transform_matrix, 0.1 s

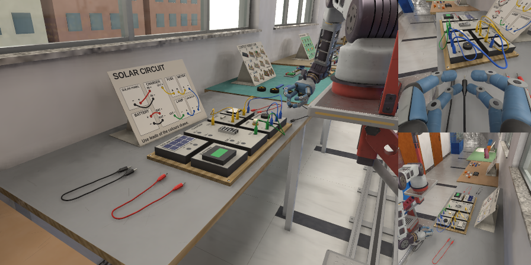R 473 -362 82, 26 82 -50, 96 -28 4, 22, tips 18 -20 130, 18 18 128, -18 11 145, -18 -12 146. Base. Camera 132 953 451, 50 -78 -37, -84 -54 -1
matrix: 0.104 0.960 0.260 0.473 0.494 -0.277 0.824 -0.362 0.863 0.043 -0.503 0.082; gripper: 0.022; thumb: 0.018 -0.020 0.130; index: 0.018 0.018 0.128; middle: -0.018 0.011 0.145; ring: -0.018 -0.012 0.146
base: 0.000 0.000 0.000

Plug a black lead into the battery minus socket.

matrix: 0.103 0.964 0.246 0.463 0.581 -0.259 0.771 -0.373 0.807 0.063 -0.587 0.112; index: 0.018 0.017 0.128; middle: -0.017 0.004 0.142; ring: -0.021 -0.002 0.142
